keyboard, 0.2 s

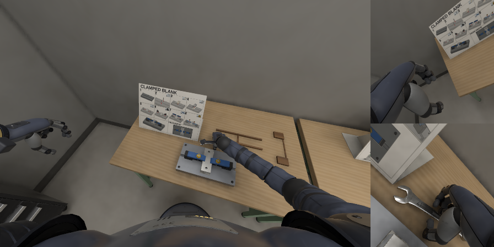R 186 773 409, 1 100 -1, 7 1 100, 16, tips 17 25 106, 17 68 107, 6 44 74, -10 41 66, -22 39 60. L -433 407 221, 0 100 0, -16 0 -99, 49, tips 15 -15 124, 24 -78 125, 6 -79 125, -10 -40 66, -21 -39 60. Base. Camera 771, 0 80 59, 100 0 0

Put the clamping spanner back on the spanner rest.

R> f1 x1
